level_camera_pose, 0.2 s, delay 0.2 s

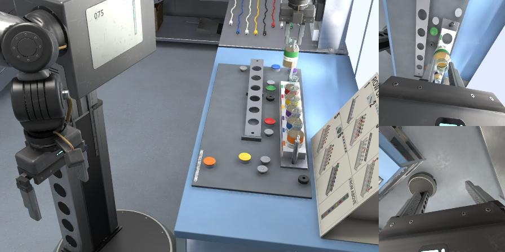R -240 596 628, 0 100 0, -54 0 -84, 110. L 350 670 1451, 0 100 -1, 99 0 -14, 31. Base. Camera 915, 0 58 82, 100 0 0
R440649407500600500446500416110 L588668613500600499599500486031 B500500500

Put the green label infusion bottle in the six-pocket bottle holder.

L593685621500600500599500486022
